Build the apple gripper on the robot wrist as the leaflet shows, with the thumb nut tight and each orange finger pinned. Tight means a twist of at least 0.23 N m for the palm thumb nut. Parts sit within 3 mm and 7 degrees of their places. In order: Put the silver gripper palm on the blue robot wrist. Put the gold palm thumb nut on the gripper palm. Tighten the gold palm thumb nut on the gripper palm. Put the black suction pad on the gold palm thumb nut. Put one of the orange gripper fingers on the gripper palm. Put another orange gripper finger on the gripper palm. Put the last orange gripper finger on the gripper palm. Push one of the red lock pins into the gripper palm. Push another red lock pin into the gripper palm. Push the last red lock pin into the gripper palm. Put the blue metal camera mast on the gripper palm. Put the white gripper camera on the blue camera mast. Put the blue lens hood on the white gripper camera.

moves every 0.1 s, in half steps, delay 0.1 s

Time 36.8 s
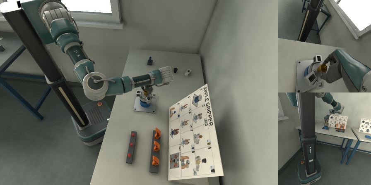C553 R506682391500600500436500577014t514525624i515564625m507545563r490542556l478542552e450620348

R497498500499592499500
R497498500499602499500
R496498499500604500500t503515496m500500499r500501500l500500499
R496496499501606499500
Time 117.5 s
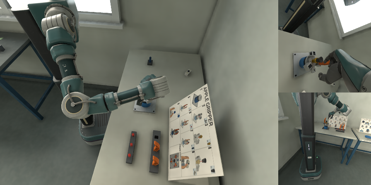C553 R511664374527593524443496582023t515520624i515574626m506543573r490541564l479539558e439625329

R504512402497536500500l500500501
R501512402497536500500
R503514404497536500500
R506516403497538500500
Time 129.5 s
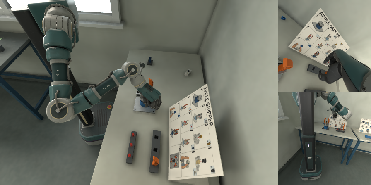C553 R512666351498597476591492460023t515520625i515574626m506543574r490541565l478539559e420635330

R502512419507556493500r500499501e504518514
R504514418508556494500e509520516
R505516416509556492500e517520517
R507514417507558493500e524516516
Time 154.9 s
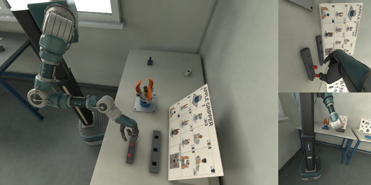C553 R485696322508571430599500512022t514521624i515572625m506543574r490540566l478539559e376655363

R500504503
hold
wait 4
R503500503
hold
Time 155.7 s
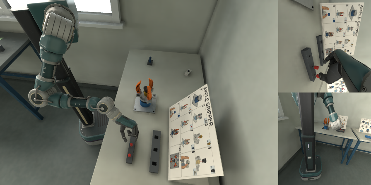C553 R485696323508571430599500512022t514521624i515572625m506543574r490540566l478539559e376656364

hold
hold
R501516496t501504500i500495500
R501532490
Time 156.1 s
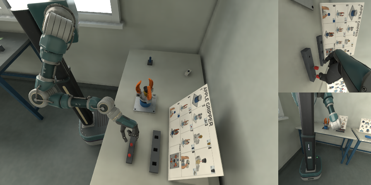C553 R486697322509571430599500512022t515521624i515572625m506543574r490540566l478539559e377656364

R501534487i500495500
R501528490t500503500i500495500
R500518494t500503500i500495500
R500510497t500503500i500494500
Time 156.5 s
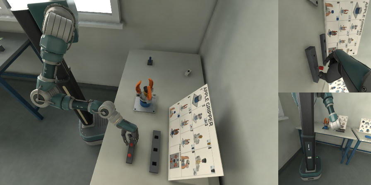C553 R486703320508571430599500512015t515525624i515567626m506543574r490540566l478539559e378657364

Rt500504500i500494500
Ri500494500
Rt500504500i501494500
Rt500504500i501494500
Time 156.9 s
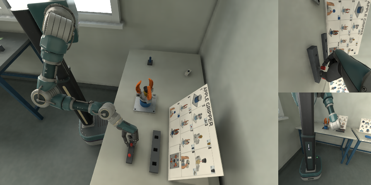C553 R486705319508571430599500512006t515530624i516559626m506543574r490540566l478539559e378657365

Rt500504500i501494500
Rt500502499i501495498
Rt500506498i501491496m500500497r500500497l501500498
Rt500507498
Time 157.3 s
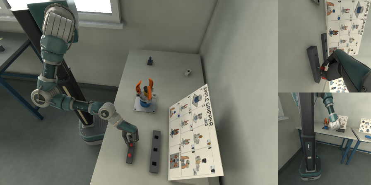C553 R486705319509571430599500512004t515530624i516556626m506543574r490540566l478539559e378657365

Rt500509498i501491497m500500497r500500497l501501497
Rm500500497r500500497
Rt501509498m500500497l500500498
Rt501508498m500500497r500500497l500500498
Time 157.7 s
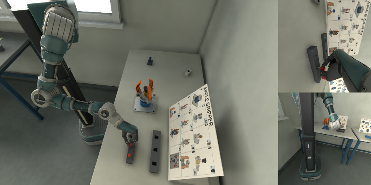C553 R486705319508571430599500512004t515531624i516556626m506544570r490540562l479540556e378657365

R500498503
R500490503m500500497r500501497l500501498
R499480504
R499468504
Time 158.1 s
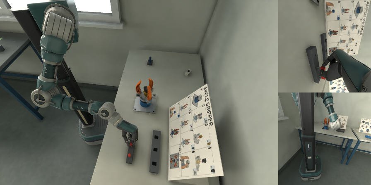C553 R486703320508571430599500512004t515531624i516556626m506544566r490541558l478541553e378657364

R500460503500502500500m500501498r500501499l500501499
R502452510511510499500
R505450521521518497500
R507460531532526497500
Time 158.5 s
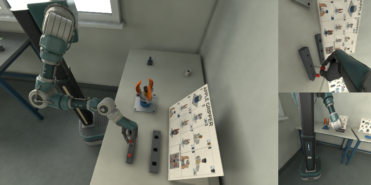C553 R486694321506575434600499507004t515531624i516555626m506545565r490542558l478541552e378656362

R505476537541534496500
R506484538545536495500
R507490541545536495500
R505492539545536495500
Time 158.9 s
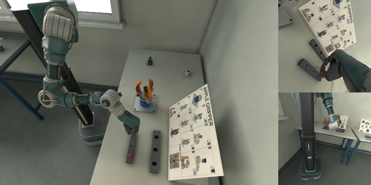C553 R487690329496591459598497482004t515531624i516555626m506545565r490542558l478542552e385661366

R504492538545538495500
R505494537544538496500
R504496538544536496500e536518526
R502500540545536495500e519506506
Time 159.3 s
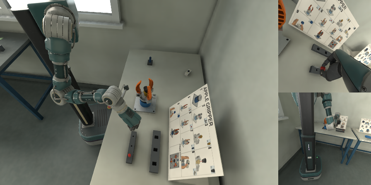C553 R488689340493600498588505453004t515531624i516555626m506545565r490542558l478542552e396667375

R501502538544536493500e512504505
R499504537542536495500e504502504
R498504538545536495500e497498500
R499502540545536495500e488494487
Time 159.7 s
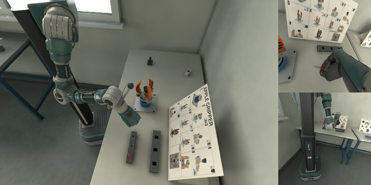C553 R489690349502595532573520434004t515531624i516555626m506545565r490542558l478542552e396668376

R501500541545536495500e487496491
R502500540545536495500e483494492
R501502538545536495500e474488490
R498502538545536495500e464484486
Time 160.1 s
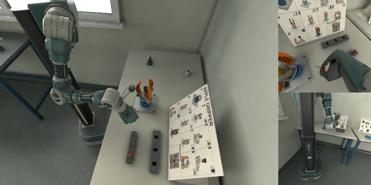C553 R490690359519579559555541427004t515531624i516555626m506545565r490542558l478542552e391666374

R497502543545536495500e460484488
R495502544545536495500e457484491
R498502544542536495500e458484492
R505502539537530495500e471488496
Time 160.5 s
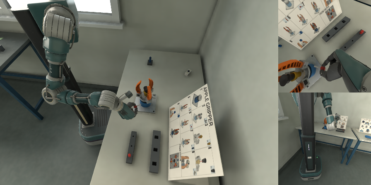C553 R491689367537558572539561431004t515531624i516555626m506545565r490542558l478542552e385664373

R512502532527522497500e489494498
R518502522514512499500e503500500
R518502513
R510500506
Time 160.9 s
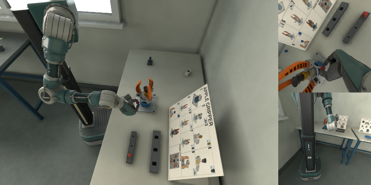C553 R494689373548545575531571437004t515531624i516555626m506545565r490542558l478542552e382662373

R503500503
hold
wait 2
R506502505499502501500
R512504508499504501500
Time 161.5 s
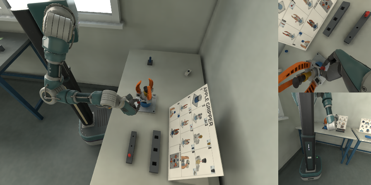C553 R495690373548546575531571437004t515531624i516555626m506545565r490542558l478542552e383663373

R510504506
hold
R500498500499500501500
hold
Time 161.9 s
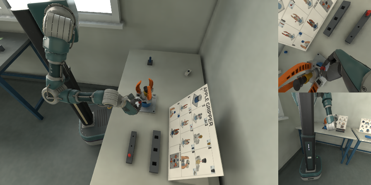C553 R497690374549546574530571436004t515531624i516555626m506545565r490542558l478542552e384663374

R499498501500500500500
hold
hold
Rt502508498i501492498
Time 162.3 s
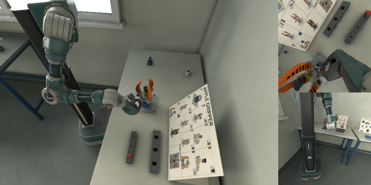C553 R497690374549547574529571436004t515531624i516555626m506545565r490542558l478542552e385663373

hold
R502498504
R506498505
R507500507
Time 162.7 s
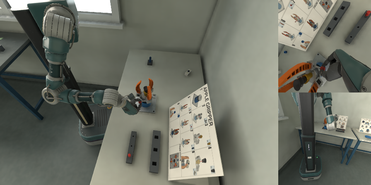C553 R497690374549547574529571436004t516531624i516556626m506545564r490542558l478542552e385664373

R510500506
R510500506
R509500505
R509500505
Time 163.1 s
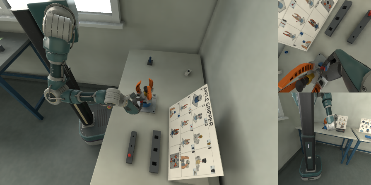C553 R499690375549547574530571436004t516531624i516556626m506545564r490542558l478542552e387664373

R510500506
R510500506
R507500507
R507500507
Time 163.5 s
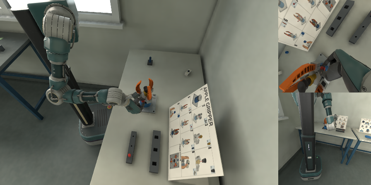C553 R502690376549547574529571436004t516531624i516556626m506545564r490542558l478542552e389665374

R509500505
R510500506
R510500506
R509500508
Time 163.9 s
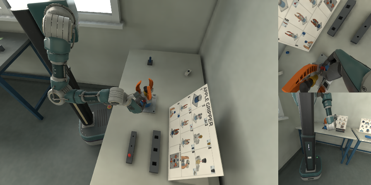C553 R504690377549546574530571436004t516531624i516555626m506545564r490542558l478542552e392666374

R506500505
R499500501
hold
hold
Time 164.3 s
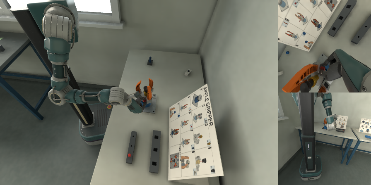C553 R504690377549547574529571436004t516531624i516555626m506545564r490542558l478542552e392666374

hold
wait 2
R499500504t499509498
R500500506
R505500507
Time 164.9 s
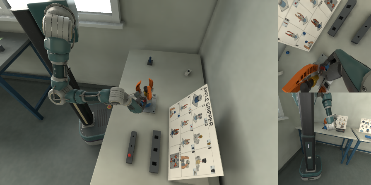C553 R504690377549547574529571436004t516531624i516555626m506545564r490542558l478542552e392666374

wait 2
R505500507
R509500508
R512500508
hold
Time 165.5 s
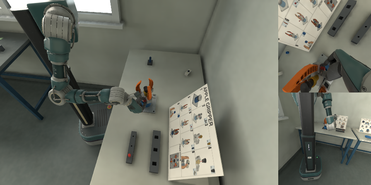C553 R504690377549547574529571436004t516531625i516555626m506545564r490542558l478542552e392666374

R512500508
hold
R503500503500500500500
R502500504
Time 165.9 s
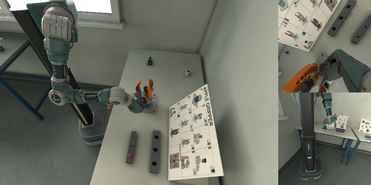C553 R504690377548547574529571436004t516531625i516555626m506545564r490542558l478542552e393666374

hold
hold
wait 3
R506498508501500499500
R510498509
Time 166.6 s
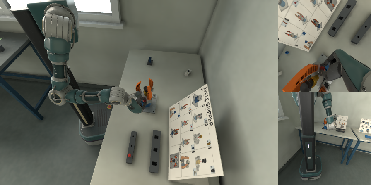C553 R504690377548547574529571436004t515531625i516555626m506545564r490542558l478542552e392666373

R512498508
R512498508
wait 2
R512498508
R516498509
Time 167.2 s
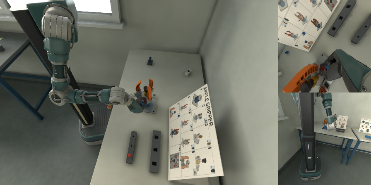C553 R504690377548547574528571436004t515531625i516555626m506545564r490542558l478542552e393666373

R519498509
R520498510t500509498i501492497
hold
hold
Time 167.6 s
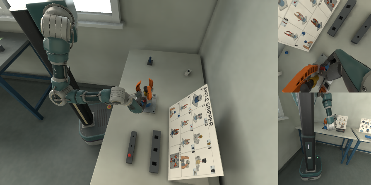C553 R504690377548548574528571436005t515530625i516554626m506545564r490542558l478542552e394666373

R503502503500500500500
hold
hold
hold
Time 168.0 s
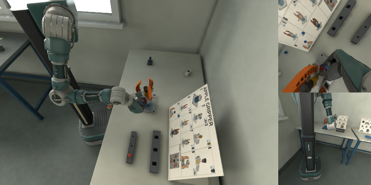C553 R504690377547548574528571436005t515530625i516554625m506545564r490542558l478542552e393666373

hold
R500500503500500500500 B500500500
hold
hold
hold
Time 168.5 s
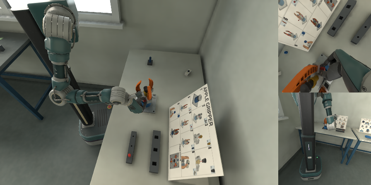C553 R504690377547548574528571436005t515530625i516554626m506545564r490542558l478542552e393666373

R499500501
hold
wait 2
R510498506500500497500t501507498i501494498
R519498512500502494500t500502499i500498499
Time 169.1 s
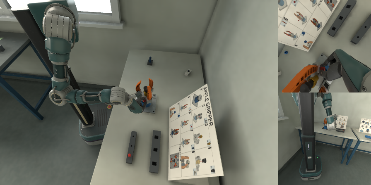C553 R504690377547548574528571436005t515530625i516554626m506545564r490542558l478542552e393666373

R519496512t500499500i500501500
R519496509501500496500i500502500
R519496509501500496500t500499500i500503500
Rt500498500
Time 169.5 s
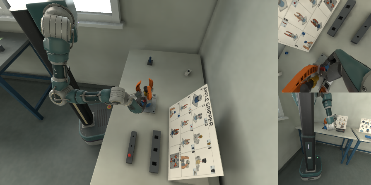C553 R504691377548547574528571436007t515528625i516554625m506545565r490542558l478542552e393666374

Rt501496500i499510501m500500501r500500501l500499501
R513494506t500491499i498519500m500498504r500499504l501498503
R498488493t500493499i498524500m500499503l500499502
R479484473497498497500t500497500i499525501m500498505l501498503
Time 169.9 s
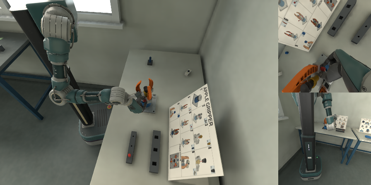C553 R504690377548547574528571436013t515523625i516557624m506544566r490541559l478540554e393666374

R466488451485490508500t500502500i500513500r500500502l501498503
R468488437470480516500i500498501m500500505r500500502
R482494436462474522500i500492501m500501504r500500502l500500502
R492500440459472525500r500500502
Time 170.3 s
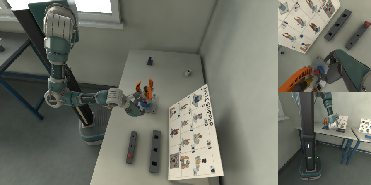C553 R499688366537561570530563429024t515521624i515578625m506543572r490541563l479538557e392660360

R495500445459472525500i500496500r500500502
R494500447457472524500r500500502l500501501
R494500444457472524500
R492502442459472525500
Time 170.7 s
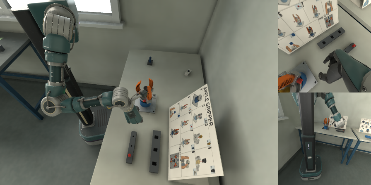C553 R496689352511585552536545419021t515522624i515573625m506543574r490541565l479539559e400651345

R494504444460472524500l500500501
R496504448459472522500
R494502449457472524500e533448451
R490502448457472524500
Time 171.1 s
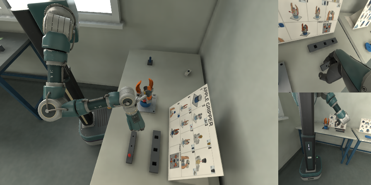C553 R494691339486596524547527416021t515522624i515573625m506543574r490541566l478539560e407641334

R490504448459472525500
R490504448459472525500
R491504449459472522500
R490506451459472522500
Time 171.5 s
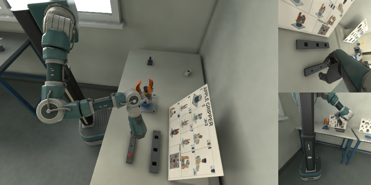C553 R492692327468595493559514421021t515522624i515573625m506543574r490541566l478539560e411633329

R489508450459472525500
R489510450460472524500
R489512458467476519500
R490512467475484513500
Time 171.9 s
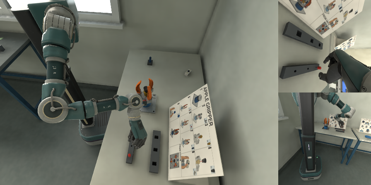C553 R489693314457580458574504432021t515522624i515573625m506543574r490541566l478539560e416626325

R492512479486492506500
R494512492495496503500
R496508499
hold
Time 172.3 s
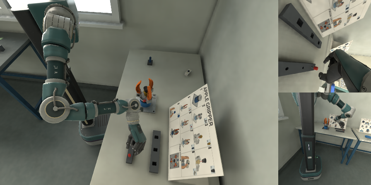C553 R488696308456571445579501438021t515522624i515573625m506543574r490541566l478539560e417626325

hold
hold
R494514500t500505500i500495500
R491530495
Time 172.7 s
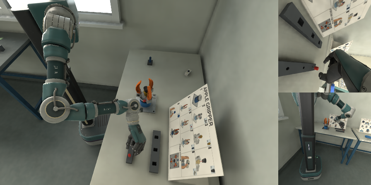C553 R487697308456571445579501438020t515523624i515572625m506543574r490541566l478539560e417627325

R490532491t500505500i500495500
R491524489t500504500i500495500
R493518493t500504500i500495500
R494510497t500504500i500495500
